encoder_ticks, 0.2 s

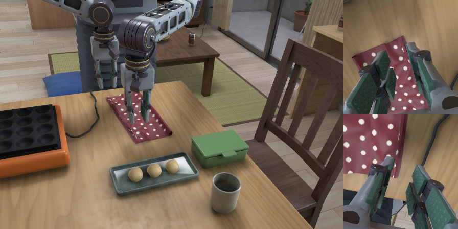R joints 113 42 -121 120 -83 69 75, 454 -129 90, 0 0 -100, -6 -100 0, 30. L joints 82 -7 -82 40 78 -90 45, 685 -87 91, 0 0 -100, -4 -100 0, 28. Torso joints 219. Camera 1435 -303 589, -77 33 -54, 36 93 5
3331,2526,667,3414,1107,2827,2904,30,2984,1972,1117,2508,2936,1026,2555,28,219

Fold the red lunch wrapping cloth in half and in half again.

3318,2503,673,3346,1127,2828,3039,32,2980,2003,1119,2544,2934,1022,2412,31,219
